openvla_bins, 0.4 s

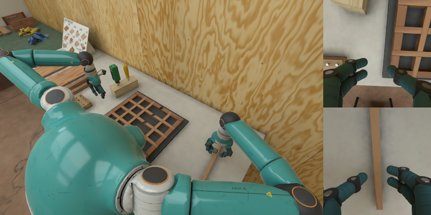R 261 212 787, 3 69 73, -83 -39 41, 34, tips 0 -26 145, 12 25 146, -12 25 147. L -363 -77 978, 3 68 73, 76 46 -46, 34, tips 0 26 145, 12 -25 146, -12 -25 147. Base. Camera 794, -3 -68 -73

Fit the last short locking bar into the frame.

128 128 128 128 128 128 68 128 128 128 128 128 128 128 128 128 121 128 131 128 128 128 68 128 128 128 128 128 128 128 128 128 128 128 128
